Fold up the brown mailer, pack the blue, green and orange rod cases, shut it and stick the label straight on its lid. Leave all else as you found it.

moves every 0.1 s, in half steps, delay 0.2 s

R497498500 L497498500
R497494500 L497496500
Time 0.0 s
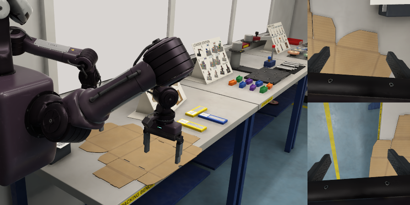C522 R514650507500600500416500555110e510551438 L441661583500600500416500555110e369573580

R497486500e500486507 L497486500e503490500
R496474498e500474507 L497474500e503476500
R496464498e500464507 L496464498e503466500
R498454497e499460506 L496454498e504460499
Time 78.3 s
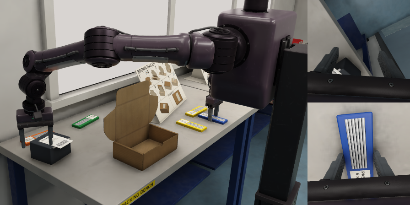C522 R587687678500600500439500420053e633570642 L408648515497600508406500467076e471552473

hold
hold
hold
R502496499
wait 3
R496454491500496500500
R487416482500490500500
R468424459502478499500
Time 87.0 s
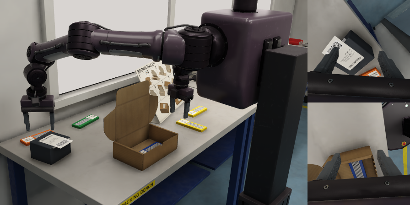C522 R538653608500600500561500421070e598557640 L400648561499600509400500492076e450552504

B520519423
B520519424
B519518425
B519517428
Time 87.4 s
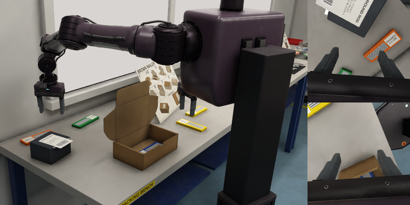C522 R549653616500600500541500409070e615557634 L403648603502600509401500516076e439552536

B518517432
B516516438
B513514445
B512511454
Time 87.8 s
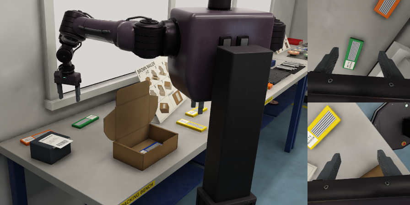C522 R559653621500600500523500403070e629557624 L414648635503600508406500534076e435552566

B510509463
B507507473
B504505483
B501502493
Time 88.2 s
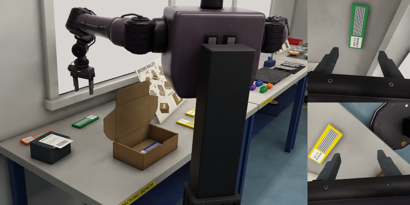C522 R566653623500600500510500400070e635557618 L424648657504600508412500547076e436552583

hold
hold
hold
hold
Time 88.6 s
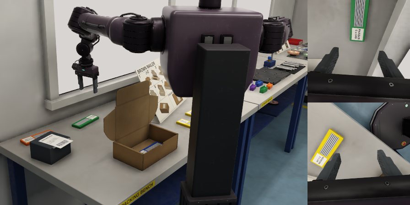C522 R567652623500600500507500400070e636557617 L426648659504600508412500548076e436552584

hold
hold
hold
hold
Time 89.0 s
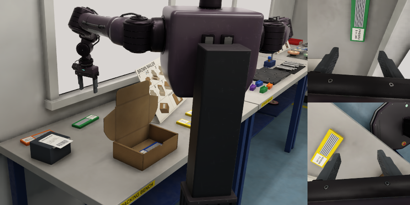C522 R567653623500600500507500400070e636557617 L426648660504600508413500548076e437552584

hold
hold
R502510499e497512502 L503508498e508514511
R502526499e497528502 L503526498e509532509
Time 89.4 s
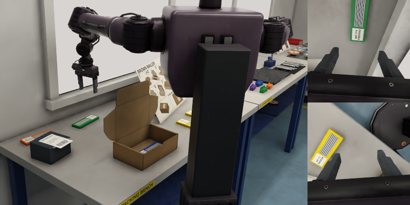C522 R567652623500600500507500400070e636557617 L426648660504600508412500548076e437552584

R502540499e498542501 L502540496e508546507
R502546499e498548501 L502544496e506550508
R503546498e498546501 L502544496e509550509
R502540496e497540502 L502538496e510544510
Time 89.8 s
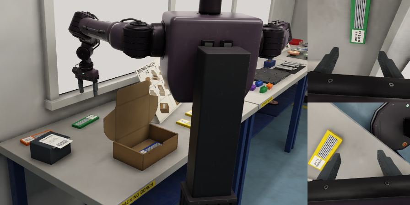C522 R567660623500600500507500400070e636565617 L426655660504600508413500548076e437560584

R500526497e498530501 L503526498e509532509
R502510499 Le509522506
hold
hold
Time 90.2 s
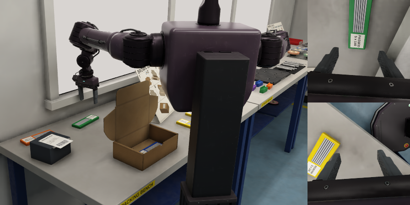C522 R567667623500600500507500400070e636572617 L426663660504600507413500548076e437567584

hold
hold
L504540495
L504580492500498500500
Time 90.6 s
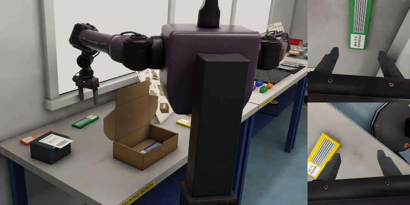C522 R567667623500600500507500400070e636572617 L426664660504600508412500548076e437567584

L504594492
L502586496500500500464
L502564496
L505536496
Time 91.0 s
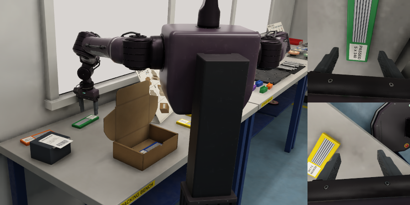C522 R567667623500600500507500400070e636572617 L426682659505600507412501548076e441579588

L504514495
hold
hold
hold
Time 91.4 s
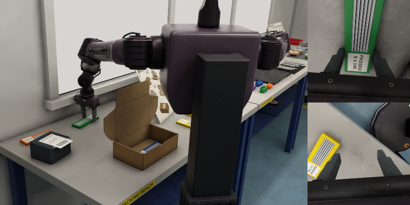C522 R568667623500600500507500400070e636572617 L427687659504600507412501548053e444582589

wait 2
L517458490e477464485
L531418482503500500500
L544402473
L556406464500502500500
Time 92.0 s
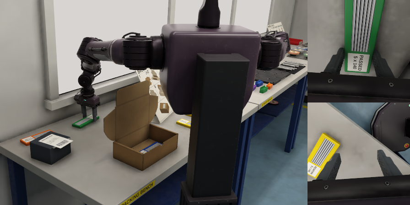C522 R567667623500600499507499400070e636572617 L429681658504600508412500548053e437575584

L559412462500504500500
L560416461
L560416461499502498500e480464470
L561416458e487466475
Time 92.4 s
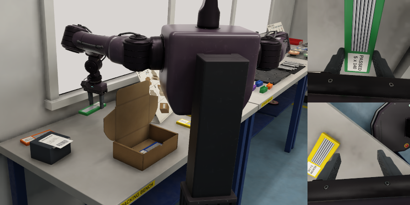C522 R567667623500600500507500400070e636572617 L440662651504600509413499549053e428565574

L560418456500502500500e491466477
L560418454500502500500e497458482
L561416455499502498500e502446486
L561418455499502498500e508440487
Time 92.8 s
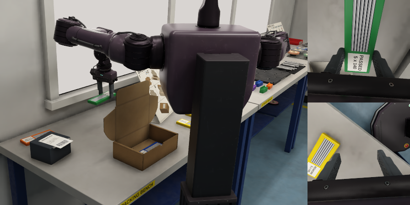C522 R567667623500600500507500400070e636572617 L453644642505599510414499550053e425557567

L560422454497502500500e511442487
L563422454e513444491
L567424453498504501500e517442493
L569426452e521442492
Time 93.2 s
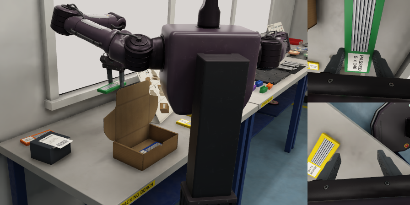C522 R567667623500600500507500400070e636572617 L468625631506599509414500552053e426544562

L573430451499502498500e527442493
L576434452499502498500e535436494
L582444453497504500500e539438499
L589456452e537452510
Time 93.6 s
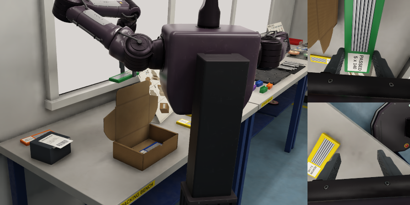C522 R567667623500600500507500400070e636572617 L482612622506599509415500553053e431531559

L593474454497504500500e537468523
L594494456e540476535
L592522460497504500500e543486548
L586546465e542502564
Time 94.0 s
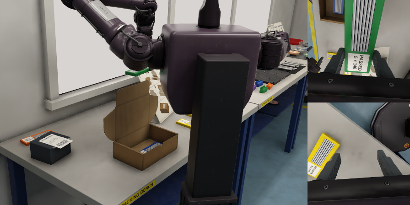C522 R568667623500600500507500400070e636572617 L501604612506600507417500555053e439523563

L571568468499504498500
L553582471
L535594470499502498500
L520600470500502500500e531538559
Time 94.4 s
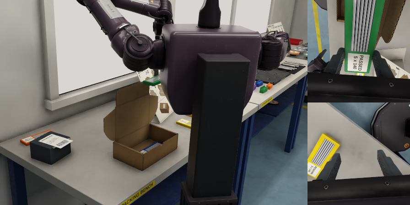C522 R568667623500600500507500400070e636572617 L518616605506600506418501558053e448526577

L506600468500502500500e525542551
L492598466500502500500e515548541
L479594461501502502500
L467588458501502502500e482570523
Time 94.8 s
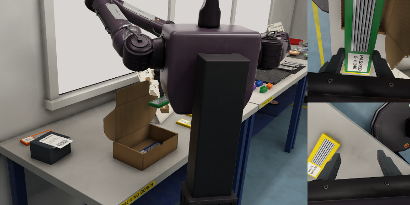C522 R568667623500600500507500400070e636572617 L521639599506600506419501559053e453535588

L454580454e452594505
L449570453500502500500e434602484
L465540469e454564481
L488510487501500502500
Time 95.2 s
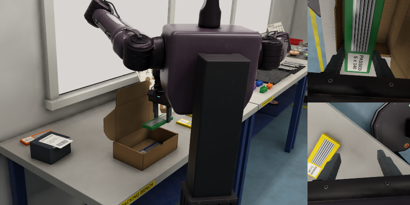C522 R568667623500600500507500400070e636572617 L512660589506600507420501560053e444554590

hold
hold
L503498500
hold
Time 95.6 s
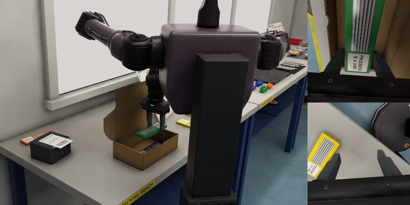C522 R567667623500600500507500400070e636572617 L510662588505600507420500560053e443557589

L499518498
L498550497e495552504
L496574498e490576500
L496580498e497568500
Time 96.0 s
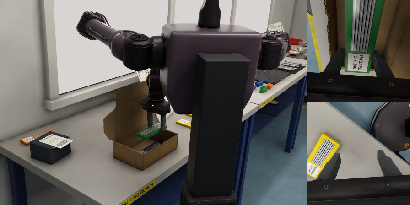C522 R568667623500600500507500400070e636572617 L510665588505600507420500560053e443562590

L498566497500500500517e502552499
L500544497e494546492
L502522499e490530490
L500506497e492514493
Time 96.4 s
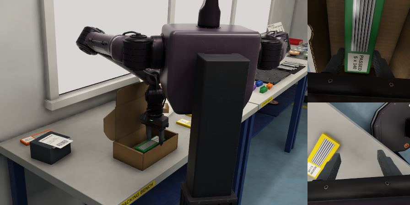C522 R568667623500600500507500400070e636572617 L510682588505600507420500560053e442575589

Le496506498
hold
hold
hold
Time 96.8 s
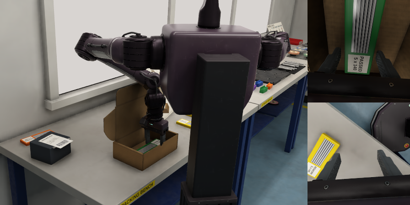C522 R568667623500600500507500400070e636572617 L510683588505600507420500560070e441577588

hold
hold
hold
L502498499
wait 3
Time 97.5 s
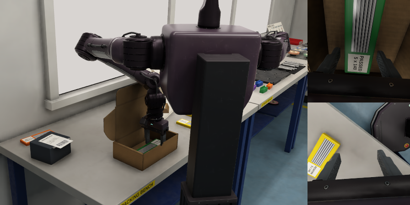C522 R568667623500600500507500400070e636572617 L510683588505600507420500560070e441577588

L511456502
L523414508e516450515
L533402515e523440525
L538406522501500502500e534444527
L540410528e537444523
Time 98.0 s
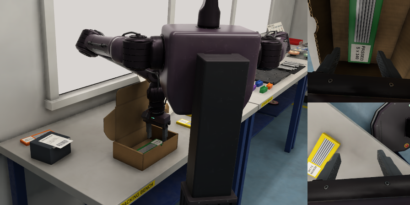C522 R567667623500600500507500400070e636572617 L514668590505600507420500560070e444569591

L538412532500500503506e533444518
L534412540e534428510
L529414546e529418499
L517416554500502503500e523414488
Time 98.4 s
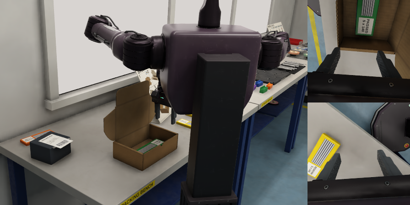C522 R568667623500600500507500400070e636572617 L523648598504600507420498560070e452554595

L503422562e513428481
L482432567e494452475
L462446570e486456468
L438462568501500502500e477468465
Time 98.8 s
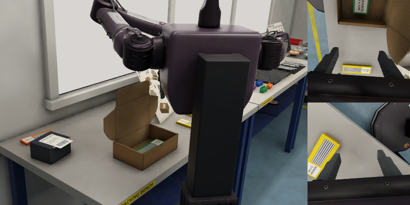C522 R568667623500600500507500400070e636572617 L525633610502600507421497561076e454539591

L422476559e466490468
L414492548500502500500e458504469
L407502538e458510469
L403510526e459514468
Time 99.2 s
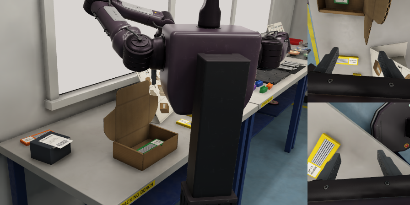C522 R568667623500600500507500400070e636572617 L510626625502600507421497561076e446535583

L401514518498500501500
L401518510
L401520500500502500500
L401524490498502501500
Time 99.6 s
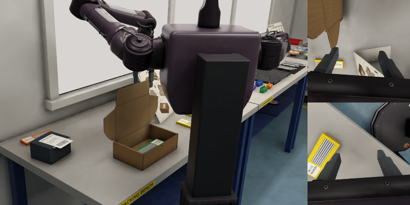C522 R568667623500600500507500400070e636572617 L488628631502600506421498562076e436539574

L402524485
L403526482
L406526477498502501500
L407526474
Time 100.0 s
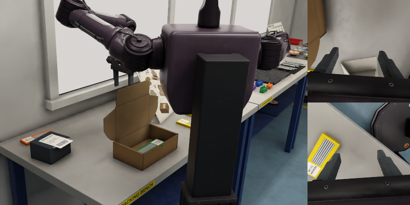C522 R567667623500600500507500400070e636572617 L463635629502600505422499563076e426545563

L407528471
L406528470498500501500e482520461
L407528471e485524466
L408530473500502503500e486534471
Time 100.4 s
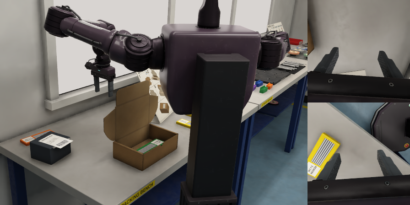C522 R567667623500600500507500400070e636572617 L445641624502600504423499564076e420551552

L410532472
L410530472498500501500
L408532473497500502500
L408532476e496522495
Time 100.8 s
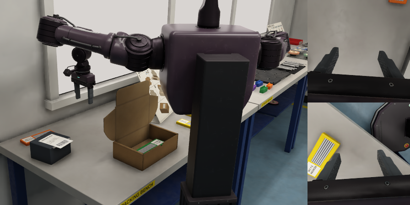C522 R567667623500600500507500400070e636572617 L423648618502600503423500564076e417558544

L409532477e497526500
L411534476500500503500e500520510
L409532477e503512520
L410532479498500501500e505516534
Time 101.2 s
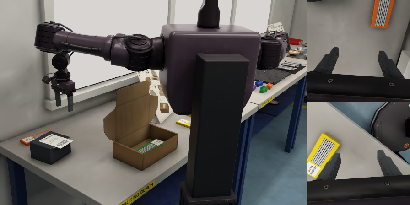C522 R567667623500600500507500400070e636572617 L402656613501600501424500564076e417563543

L417530481
L450518489500502503500
hold
L503496498
